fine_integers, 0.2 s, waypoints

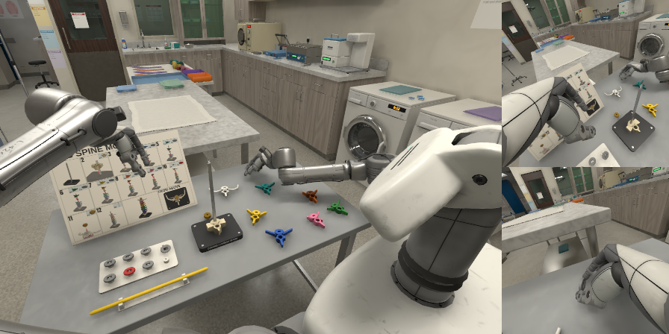R 825 -226 798, 44 58 -68, 79 -61 -1, 14, tips 15 29 134, 16 73 135, 7 47 76, -11 44 67. L 628 215 1063, -13 -32 -94, -93 38 0, 21, tips 14 -25 134, 17 -76 136, 7 -47 81, -11 -43 71. Base. Camera 7 287 1394, 72 -47 -51, -55 -84 0
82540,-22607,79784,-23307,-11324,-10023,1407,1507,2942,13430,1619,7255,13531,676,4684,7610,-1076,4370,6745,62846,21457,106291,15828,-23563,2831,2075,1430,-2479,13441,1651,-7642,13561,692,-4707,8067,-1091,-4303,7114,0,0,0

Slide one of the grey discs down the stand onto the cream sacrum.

82411,-22407,81948,-23265,-11600,-9913,0,1501,3276,13363,1640,6906,13461,667,4681,7596,-1079,4371,6736,62833,21459,106310,15828,-23566,2839,2054,1474,-2477,13366,1657,-7613,13493,687,-4698,8065,-1093,-4302,7123,-2,-11,3
